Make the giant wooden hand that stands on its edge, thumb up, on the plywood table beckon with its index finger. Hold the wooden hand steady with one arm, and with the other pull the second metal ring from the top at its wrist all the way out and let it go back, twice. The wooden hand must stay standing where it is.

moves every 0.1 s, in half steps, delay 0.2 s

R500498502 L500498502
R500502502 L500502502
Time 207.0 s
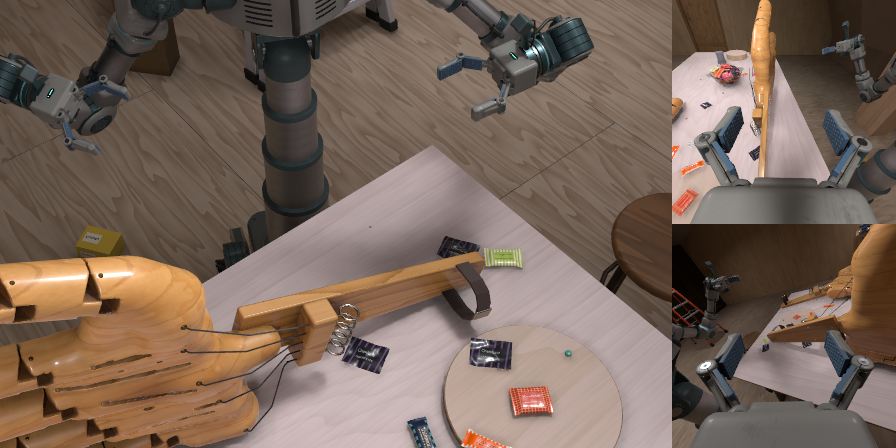C550 R405747511591508458458534416096e368804582 L543737514411512457456498590096e593785596

R500514502e495514505 L500514502e512506508
R500532502e489528508 L498532502e519518515
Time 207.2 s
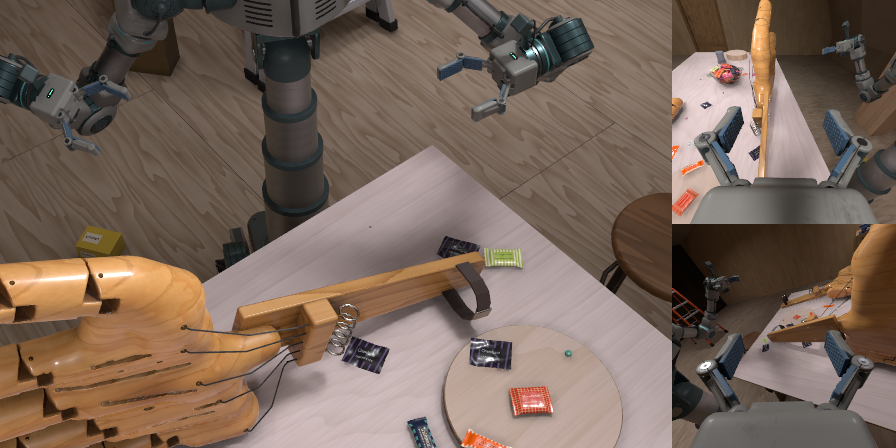C550 R405747511591508458458534416096e368804582 L543737514411512457456498590096e593785596

R500546502e491540510 L498546502e517530515
R498550502e498542511 L500550502e511534514
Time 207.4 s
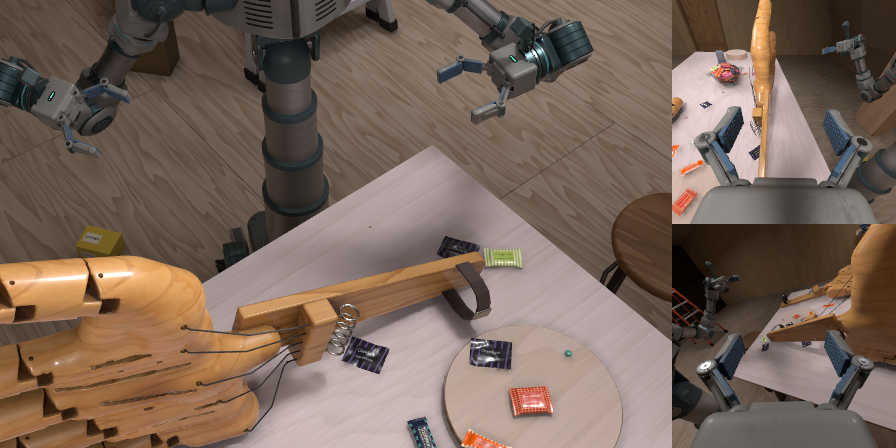C550 R405750511591508458458534416096e368805583 L543740514411512457456498590096e594785597

R498546502e499542508 L500546502e508534511
R500538502e497538505 L501540504e507534507
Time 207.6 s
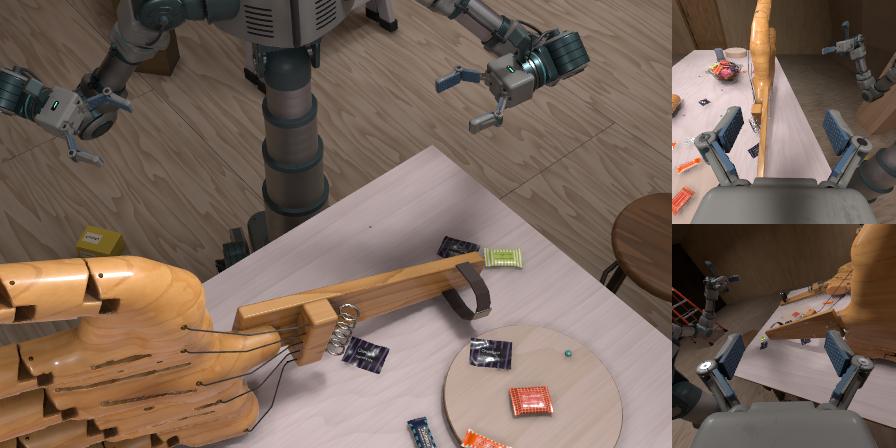C550 R405755511591508458458534416096e367809584 L543745514411512457456498590096e596789599

R501538504e494536503 L501536504e509532505
R501538504e494538503 L500538502e511532506
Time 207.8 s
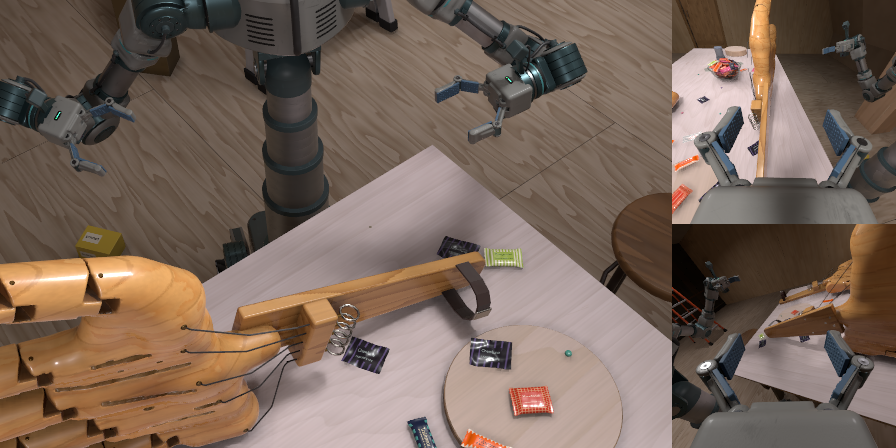C550 R405760511591508458458534416096e367814585 L543751514411512457456498590096e597792600

R500530502e491536497 L498530502e512528502
R500516502e489524494 L498514502e512516500
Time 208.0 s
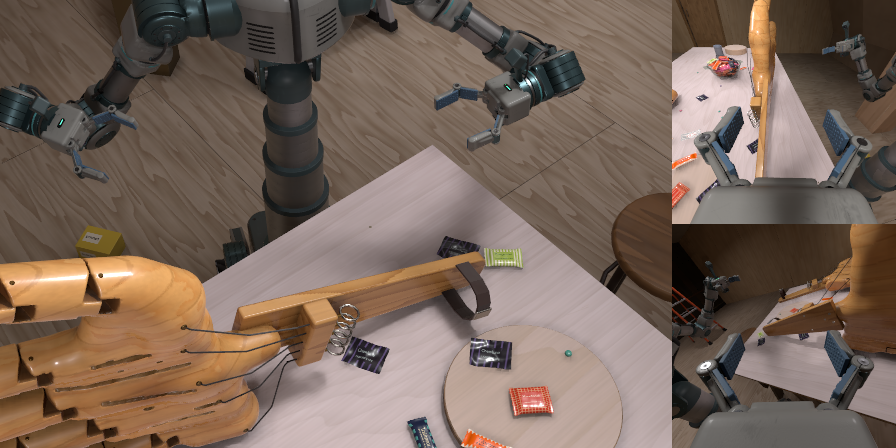C550 R405765511591508458458534416096e366818586 L543755514411512457456498590096e598796601

R498502502e491508497 Le508502501
L501498504
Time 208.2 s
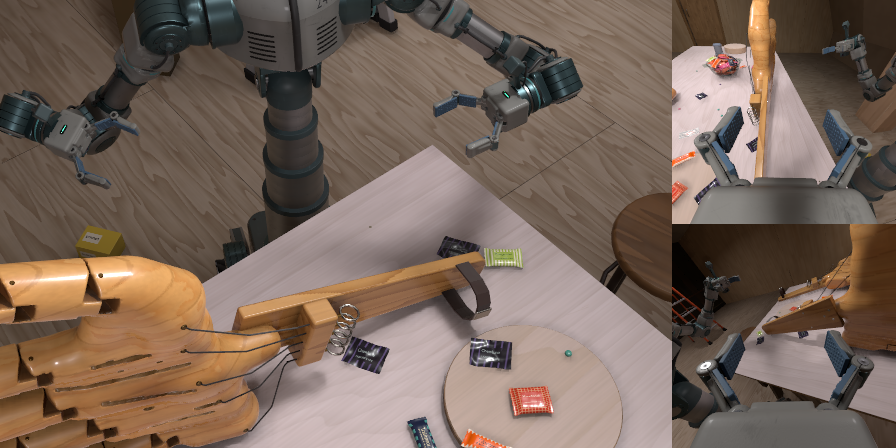C550 R405768511591508458458534416096e365823586 L543758514411512457456498590096e600800601

hold
hold
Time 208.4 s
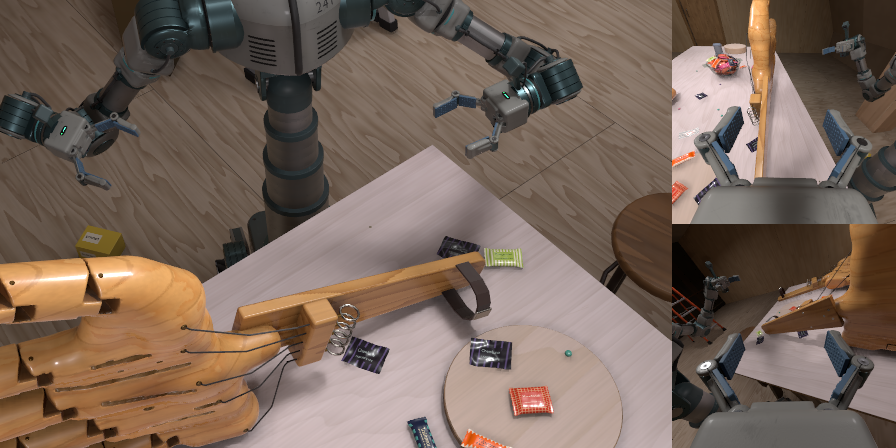C550 R405768511591508458458534416096e364823586 L543758514411512457456498590096e600799601

R504498501 L500500500
R520500499499494504500 L497506492507500503500
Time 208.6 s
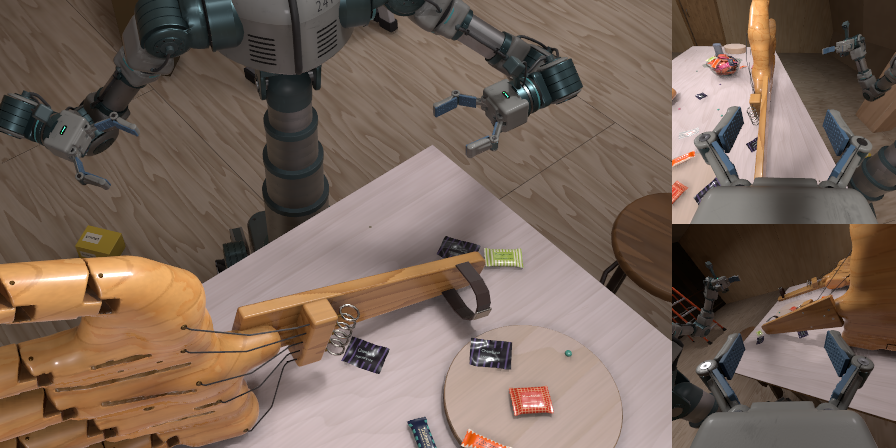C550 R405768511591508458458534416096e364823586 L543758514411512457456498590096e600799602

R542500495496488511500 L493516483515502506460
R569502488493482519500 L491528471526502508460
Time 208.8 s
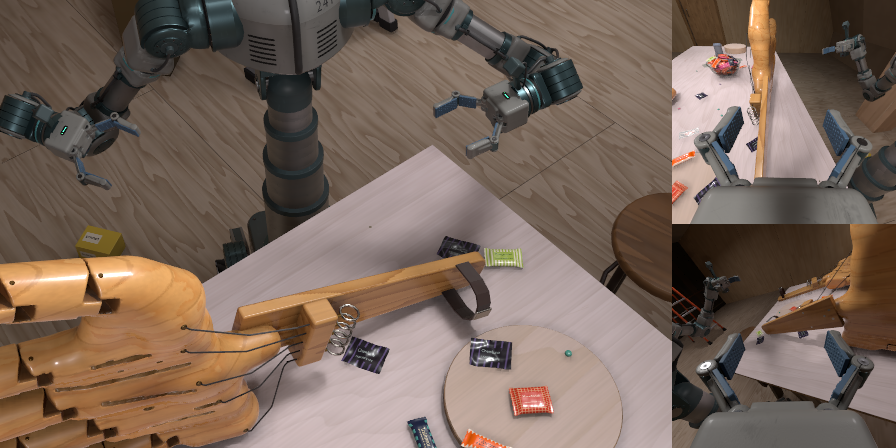C550 R406768511591508459459534416096e364823586 L543759514411512457456498590096e600799601

R589502485492476524500 L487538462532502509460
R599502483492474526500 L487540458534504510460
